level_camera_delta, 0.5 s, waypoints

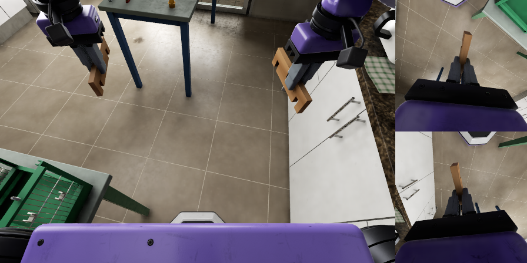R 220 303 304, 0 100 0, -99 0 -13, 11. L -240 304 353, 0 100 0, -99 0 -13, 11. Base. Head 0 60. Camera 633, 0 87 50, 100 0 0

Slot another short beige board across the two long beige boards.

R500500501500500500489 L500500501500500500489 B640500503
